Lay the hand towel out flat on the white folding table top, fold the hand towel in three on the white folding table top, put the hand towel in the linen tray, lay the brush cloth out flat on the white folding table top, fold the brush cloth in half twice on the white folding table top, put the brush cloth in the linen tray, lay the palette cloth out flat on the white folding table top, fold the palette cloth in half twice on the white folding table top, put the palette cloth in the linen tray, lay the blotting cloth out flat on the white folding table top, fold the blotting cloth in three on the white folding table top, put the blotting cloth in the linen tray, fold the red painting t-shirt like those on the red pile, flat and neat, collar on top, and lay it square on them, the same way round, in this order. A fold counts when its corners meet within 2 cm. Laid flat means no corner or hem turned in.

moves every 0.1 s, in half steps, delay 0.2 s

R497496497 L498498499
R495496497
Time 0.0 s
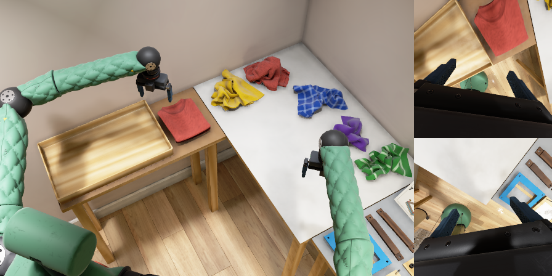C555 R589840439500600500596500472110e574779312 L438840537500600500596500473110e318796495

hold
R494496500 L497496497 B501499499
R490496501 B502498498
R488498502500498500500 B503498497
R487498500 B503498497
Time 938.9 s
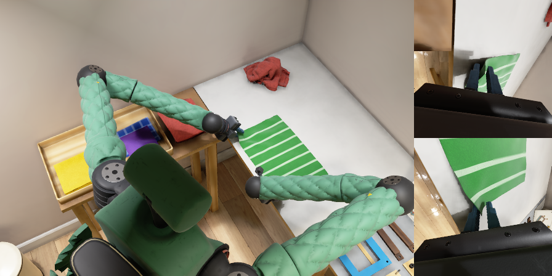C555 R565902459557577529568436536016e627791394 L524902534558576530567435536016e378811536

R492486494 L492486494
R484476490 L486476489
R479470487 L481468487
R481470487 L479468485
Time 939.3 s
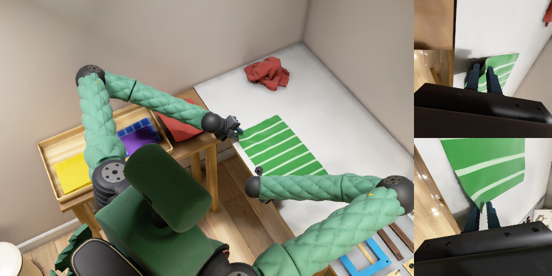C555 R564901459557577529568436536016e627790394 L523900534558576530567435536016e377811535

R481472487 L479468487
R483474491 L482470489
R489482493 L490480495
hold
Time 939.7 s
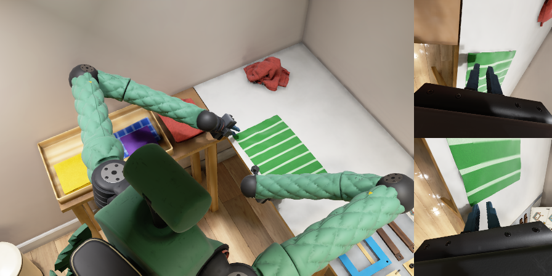C555 R560895456557577529568436536016e626788395 L519894531558576530567435535016e371808534

R501498498
L501496498
hold
hold
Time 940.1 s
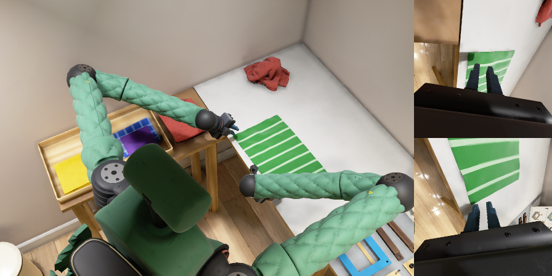C555 R559894456557577529568436536016e626787395 L518892531558576530567435536016e370807533

L499496496
R499496496
hold
hold
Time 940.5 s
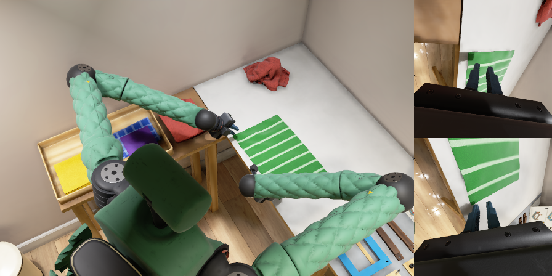C555 R559894456557577529568436536016e626787395 L518892531558576530567435536016e370807533

hold
R510490514492490502503e503476495 L503490491503510510503
R522480531483480507507 L506484484503520518507
R528474538480476510500 L509482481504524522500
R526476538480474510509 L506486479505524524503
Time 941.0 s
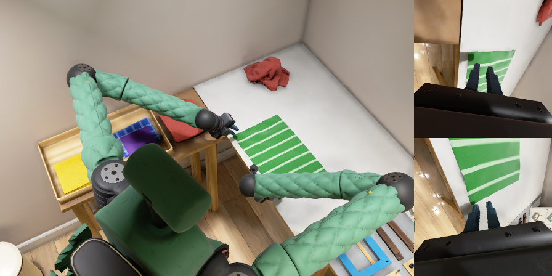C555 R560893457556578529567437539016e626785395 L518892531557577529570437533018e370806534

R525476541480474508500e500456487 L507484481504526522500
R525478543480474508503 L505484482504526522503e544470516
R525476543480474510500e496464493 L505484482505524524500
R529476539480476510504 L507480481505524524503e551470516
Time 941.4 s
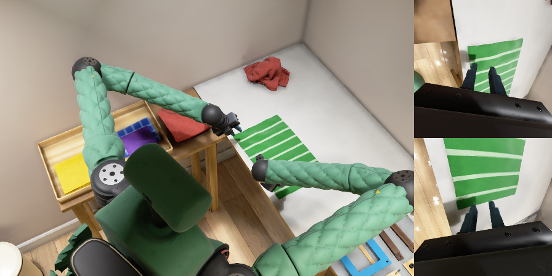C555 R566889466545585526562449560026e628775390 L520889527548585522584448517026e376801536

R529476539482476510500 L509480481504526522500
R526484538480474510503 L506490479503526522503
R523480543482474510500e493486511 L507486481504526522500
R520488546483472507500 L507492481504526522500
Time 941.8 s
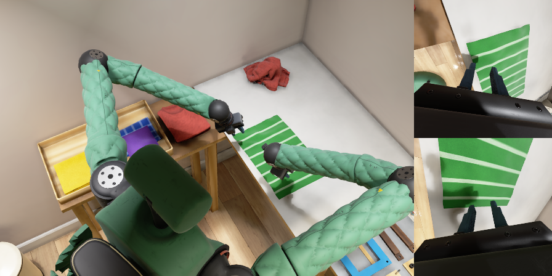C555 R571885475535592520553463577033e627767387 L521886524538591517592462499032e384794539

R514498548485470507500 L509496483503528516500
R509504552490470507503 L511500482500530513504
R508506554492470507500 L509502483500530513500
R506508555492468507500e486524536 L511504482500530513500
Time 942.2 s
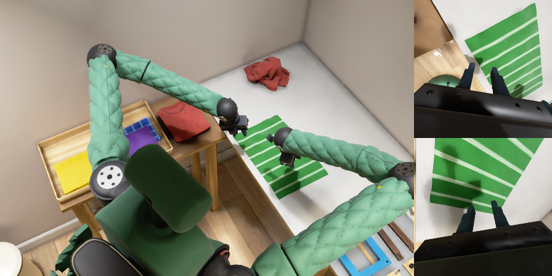C555 R576883486526596514537477590036e626765390 L523885520528595513595475479035e393789541

R507510557493468506500 L513506481501530510500
R508508560493468506504 L513506481501530510504
R508508560491468505500 L513504481499530511500
R508508560491468505500 L514504483499532511500
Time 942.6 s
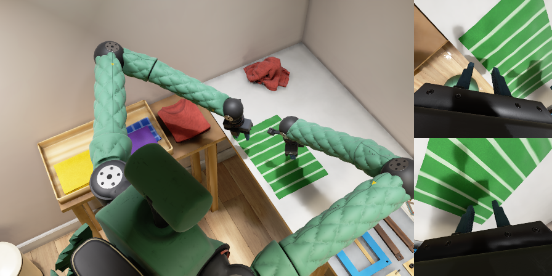C555 R577885498518598513516485597039e623768395 L526886517522597507590483459039e400788542

R508510560493468506500 L514504483501532510500
R505510559493468506503e476546545 L513504481501530510503
R505510557493468506500 L513504481499530511500
R504508555493468506500 L511504482499530511500e551496501
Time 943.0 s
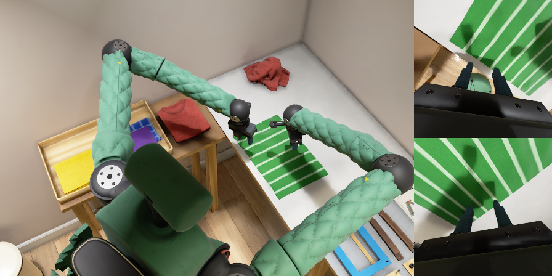C555 R579888511511599509493491599043e620775402 L529888514515599503579490439043e407787543

R506512555492468507500e467556550 L511506482501530510500
R507510557491468505504 L514504483502530512504
R507508558493468504500 L514504483500532513500
R504510553493470506500 L511508482499530511500
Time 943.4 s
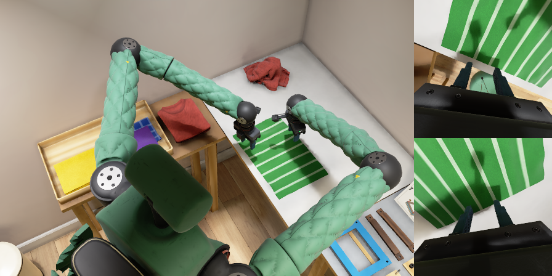C555 R580891524504600505470497595046e615783411 L531890511508600500564495423046e416785543

R502504533497482503500 L507502488500518506500
hold
hold
hold
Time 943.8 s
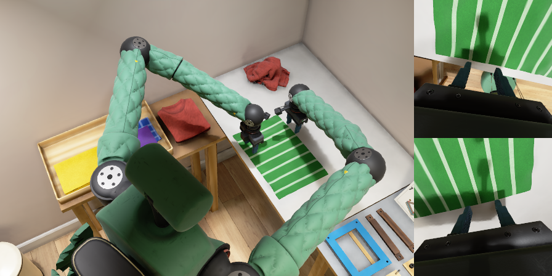C555 R581893534500600500453500588050e609790419 L534891508501600499549499413050e424784543

hold
hold
R502498499 L500500500
L500500500
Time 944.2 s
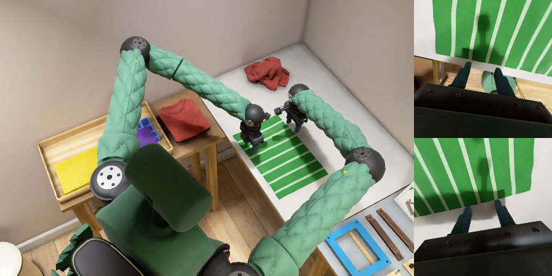C555 R581893535500600500452500588050e609790419 L534891508500600499548499412050e424784543

hold
R499496498
hold
hold
R499526498e483530520 L499526498
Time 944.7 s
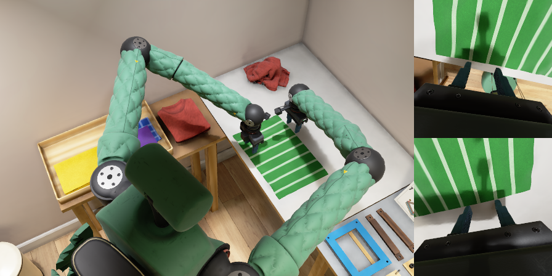C555 R581893535501600500452500588050e609790419 L534892509500600499548499412050e424784543

R498552501 L498552499
R498556501 L498558499
R501540498 L502540499
R499520496500500500500 L501520496
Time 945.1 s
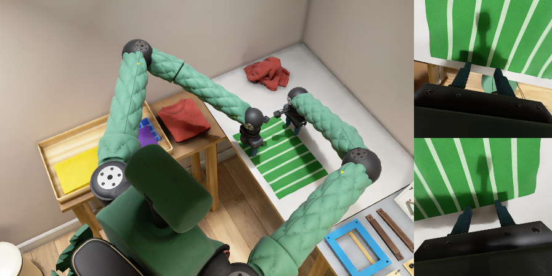C555 R581900536500600500452500588050e607793420 L533899509500600499548499412050e425787543

hold
hold
R501496496
hold
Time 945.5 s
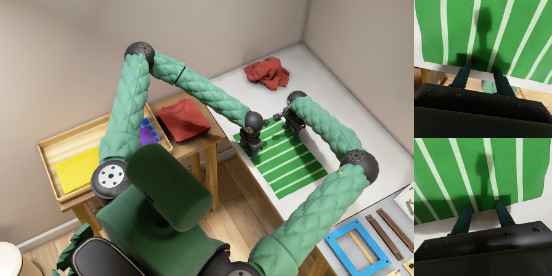C555 R581904536500600500452500588050e607797421 L534903509500600499548499412050e426791543

hold
R499502496 L501502498
R499506496 L500508500
R499510496 L500510500
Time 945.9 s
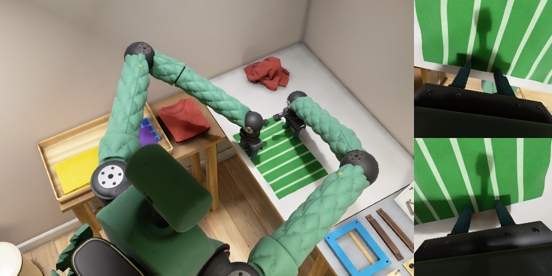C555 R581905536500600500452500588050e607798421 L534903509500600499548499412050e426791543

R499508496 L499510498
R499504496e485516513
L499500498
hold
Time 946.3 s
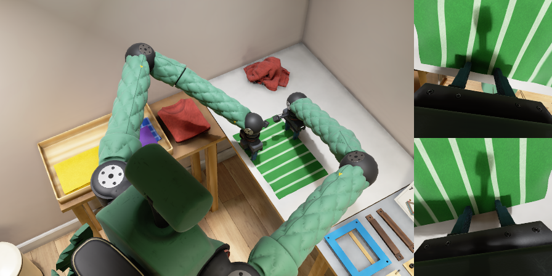C555 R581906535500600500452500588050e607799421 L534906509500600499548499412050e427792543

hold
hold
hold
R499502496500500500494 L501498498500500500494
L501500498
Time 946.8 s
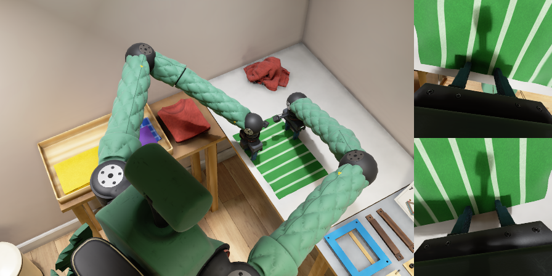C555 R581906535500600500452500588050e606798421 L534906509500600499548499412050e427792543

L501502498
hold
L499502498
hold
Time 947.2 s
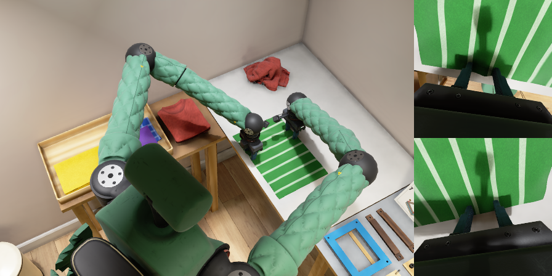C555 R581906535500600500452500588044e606798421 L534906509500600499548499412044e427792543

R499502496500500500494 L499502496500500500494
hold
hold
hold
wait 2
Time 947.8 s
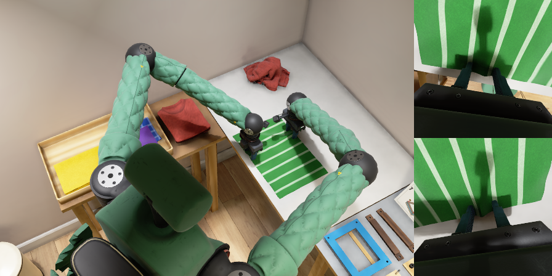C555 R581906535501600500452500588039e606798421 L534906509500600499548499412044e427792543

L499504498
hold
R499502496500500500494 L499502498500500500494
hold
hold
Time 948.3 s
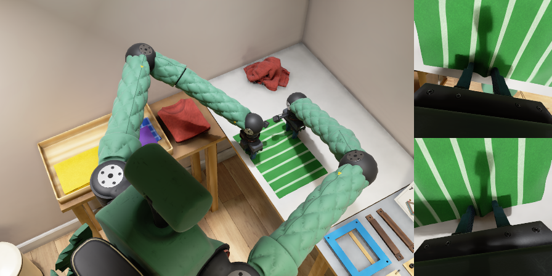C555 R581906535501600500452500588039e606798421 L534906509500600499548499412038e427792543

L499502496
R499502496500500500495 L499502496500500500495
hold
hold
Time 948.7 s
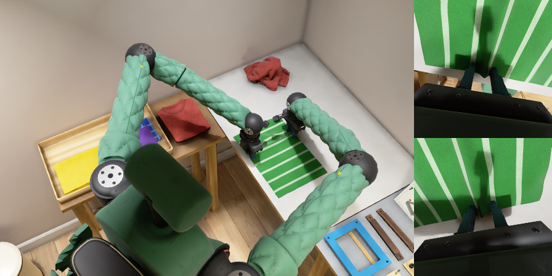C555 R581906535501600500452500588033e606798421 L534906509500600499548499412033e427792543

hold
R499502496500500500493 L499502496500500500494
hold
hold
L499504498
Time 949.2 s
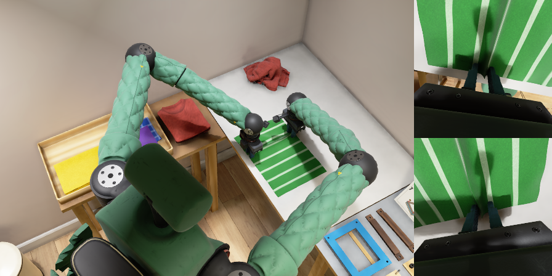C555 R581906535501600500452500588022e606798421 L534906509501600499548499412022e427792543

R499502498500500500495 L499504498500500500494
L499502496
L499502496
hold
R501502496500500500494 L499502498500500500494
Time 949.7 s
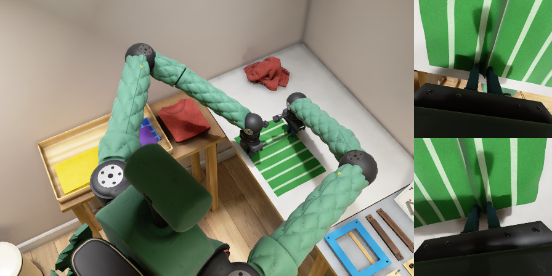C555 R581906535501600500452500588017e606798422 L534906509501600500548499412016e427792543

hold
L499504496
hold
R499502496500500500497 L499502498500500500497
hold
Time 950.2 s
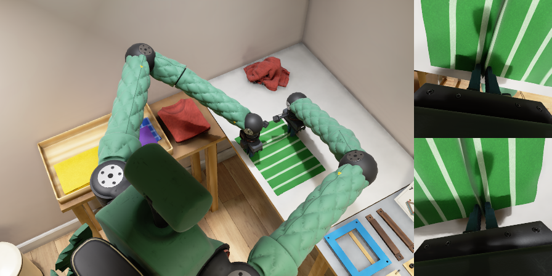C555 R581906535500600500452500588011e606798421 L534906509501600499548499412011e427792543

hold
hold
hold
hold
L499504498
hold
L499502498
hold
hold
hold
hold
hold
hold
hold
L499504498
hold
L499502498
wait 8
L499504498
hold
L499502498
hold
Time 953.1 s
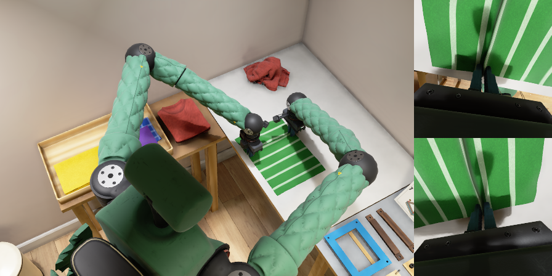C555 R581906535501600500452500588007e606798421 L534906509501600499548499412007e427792543

hold
hold
hold
hold
hold
hold
L499504498
hold
L499502498
hold
R499504498
R499502498
hold
hold
L499504498
hold
L499502498
hold
hold
hold
hold
hold
L499504498
hold
hold
L499502498
R499500496
hold
R499500498
hold
R499498498 L499500498
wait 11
L499496498
hold
L499498498500500500495
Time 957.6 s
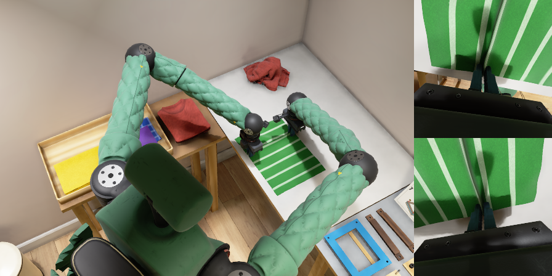C555 R581906535501600500452500588007e606798421 L534906509501600499548499412007e427792543

hold
R499498498500500500497 L501498498500500500497
L501498496500500500504
hold
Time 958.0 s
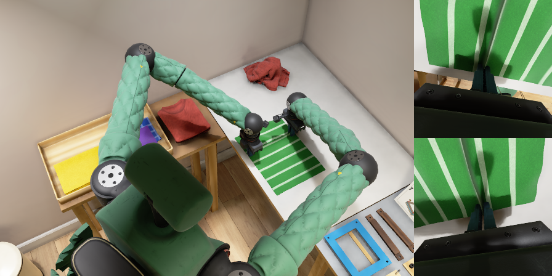C555 R581906535500600500452500588007e606798421 L534906509501600499548499412003e426792543

R499496496 L499498498
hold
hold
R499496498500500500515
hold
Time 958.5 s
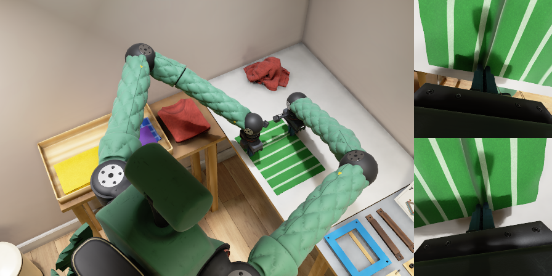C555 R581906535500600500452500588003e606798421 L534906509501600499548499412004e426793543

R501498498500500500504
R501498496
hold
hold
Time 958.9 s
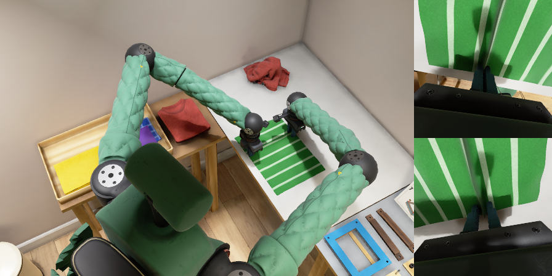C555 R581906535500600500452501588018e606798421 L534906509501600499548499412004e426793543

hold
hold
R499496498500500500495 L499496498500500500495
hold
hold
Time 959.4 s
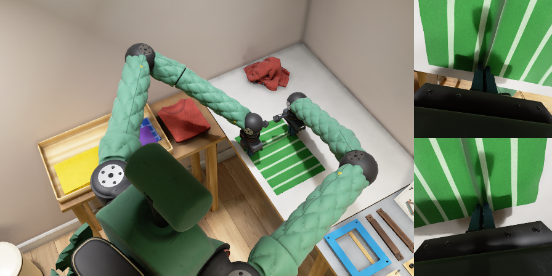C555 R581906535500600499452501588003e606798421 L534906509501600499548499412004e426793543

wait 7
R499496496
hold
hold
hold
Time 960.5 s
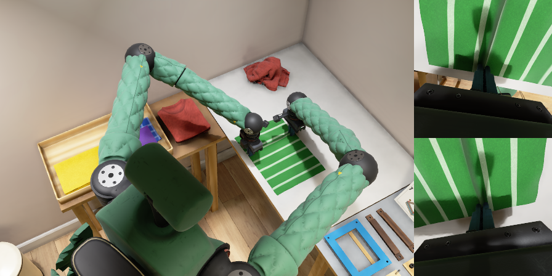C555 R581906535500600499452501588003e606798421 L534906509501600499548499412003e426792543

R503482489 L505484488
R508468479 L508470479502502501500
R513460473 L511462474
R514464471501500502500 L511462476
R513466473e511490488 L511464476
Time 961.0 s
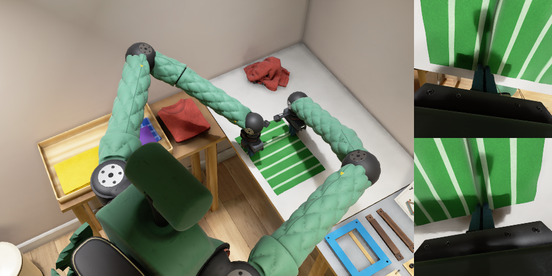C555 R582903534501600500452501588003e608796419 L535903507501600499548499412003e427791543

R515468473 L513466473
R513468473 L515468473
R515468473 L515470473
R514466471 L514468471
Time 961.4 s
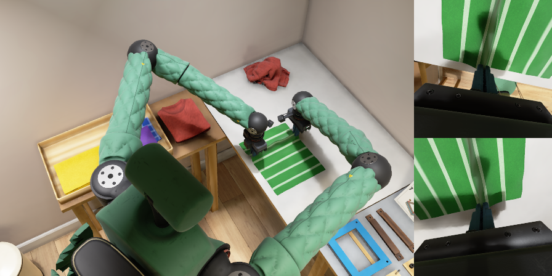C555 R584896528500600500452500588003e613790414 L537896502500600500547500412003e430788543

R512468471 L512468471
R515468473 L514468471e530488495
R513470473502500501500e511492486 L514470471501500502500
R517468472 L514470471502500501500
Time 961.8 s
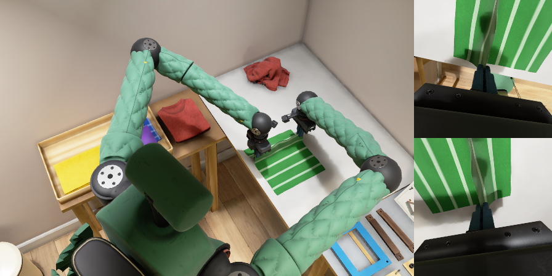C555 R587890523500600500452500588003e618786408 L540890497500600500548500412003e433785542

R514468471 L514472471
R514474469502500501500 L514474471505500503500
R514476471507500504500 L514474471507500504500
R517480468508500506500 L515478468509500503500
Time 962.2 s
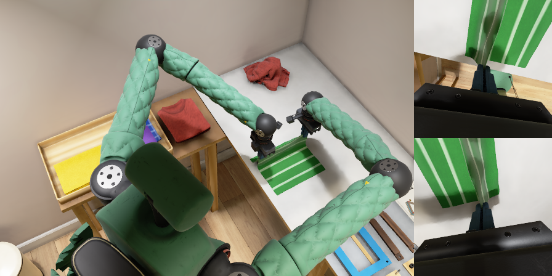C555 R590884517499600501452499588003e621781402 L543884491500600501548501412003e439781541

R517484466510500505500 L515484468510500505500
R515490468512500507500e525514457 L515490468512500507500
R515498468516500510500 L515496468516500510500
R514506469517500509500 L515504468517500509500
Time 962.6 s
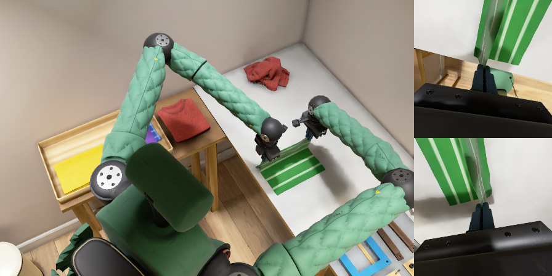C555 R594880511496600507452492588003e627780392 L546880485497600507547508412003e447777539

R515510468519500509500 L515510468519500509500
R514516469517500509500 L514516469519500509500
R514516471517500509500e521536452 L514518471517500509500
R511518476517500509500 L513520475517500507500
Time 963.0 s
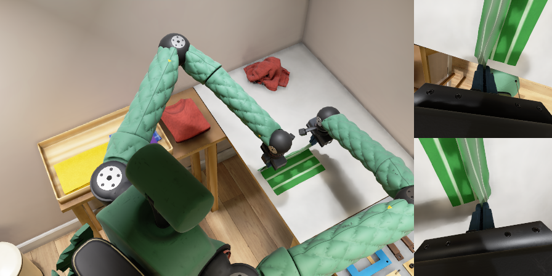C555 R597882505490598519453479586003e634783379 L550881479490598519547521414003e462775535

R511522476517500509500 L510522476517500507500e574510467
R510524476517500507500 L510524476517500507500
R510524478517500507500 L510526476515500508500
R509524481515500508500 L510526478515500508500
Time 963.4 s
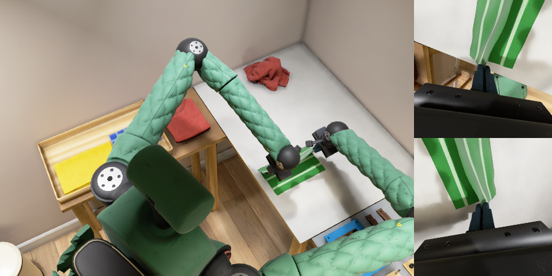C555 R600886499483594531455465582003e639789367 L553886474484594531545535418003e477775529

R509526481515500508500 L509528481515500508500
R507528481515500508500e506544471 L509528481515500508500
R507526481515500508500 L507528481514500506500
R505526482514500506500 L507528483514500506500
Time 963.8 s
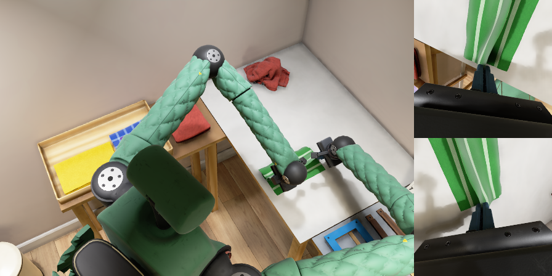C555 R603892495478589541457454578003e641796357 L556892469479588541543547422003e491778522

R505526482512500507500 L506526484512500507500
R501516489507500504500 L503514489
L499504496
hold
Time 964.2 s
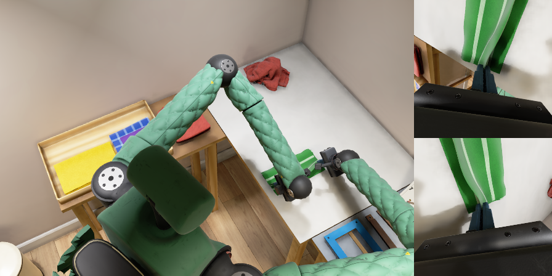C555 R605899491474583550460444573003e643803349 L558899465474583550540556428003e502782515

hold
hold
hold
R498498499 L498498499
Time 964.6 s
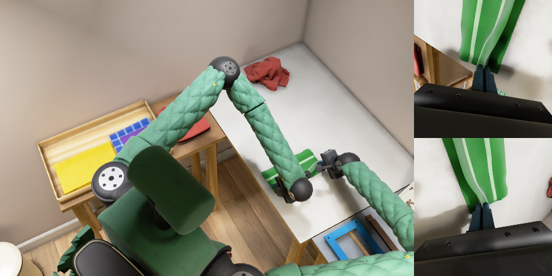C555 R605899491473582551460443572003e643804348 L558900465474582551540557428003e503783514

R496498501
hold
hold
R496496499
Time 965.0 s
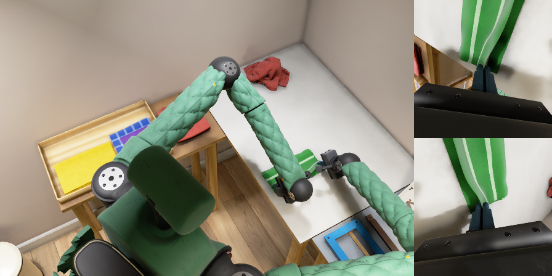C555 R605899490473582551461443572003e643804348 L558900465474582551540557428003e503783514

hold
hold
R498498499
R498500499502500501500 L498500499502500501500
R499504496 L499502496505500503500
